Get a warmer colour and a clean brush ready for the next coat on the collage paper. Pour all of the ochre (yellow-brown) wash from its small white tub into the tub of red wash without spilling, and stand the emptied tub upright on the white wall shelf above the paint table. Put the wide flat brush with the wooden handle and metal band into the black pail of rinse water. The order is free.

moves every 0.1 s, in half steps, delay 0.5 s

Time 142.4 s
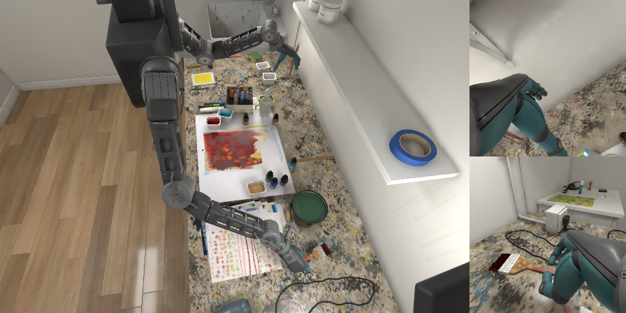C556 R570757304550584520536500407005t518534606i518562608m507545563r490542556e453686338 L569707530501600499401500488096t515512623i521394624m504394625r487393622e463694544

R509442531479474522500t500508496i500491495m500501499r500500499e518442467
R510442535477474521500t500507497i500492496e521444472
R512450544477474519500t500509496i501491495e526450477
R513458550479474520500t500506497i501493497
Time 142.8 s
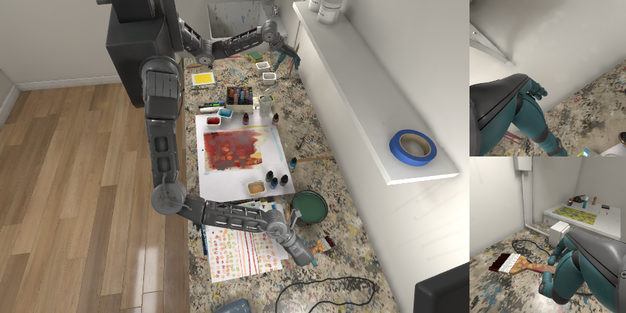C556 R571740306540590516548494412005t518534606i519562608m507545563r489543556e452675329 L569707530501600499401500488096t515512623i521394624m504394625r487393622e463694544

R514464555479476522500
R515470559479476522500t501508496i502491496r500500501
R516476563477474521500t501507497i502492496
R514484565477474521500t501508496i502491495
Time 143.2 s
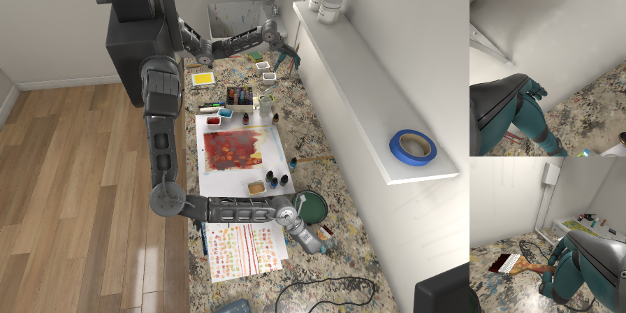C556 R572728312524597506564489424005t518534606i518562608m507546562r489543555e456663323 L569707530501600499401500488096t515512623i521394624m504394625r487393622e463694544

R516488565479474522500t500507497i501492496
R516496565479476520500t500506497i501493496
R516508565479476520500
R513524560479476520500
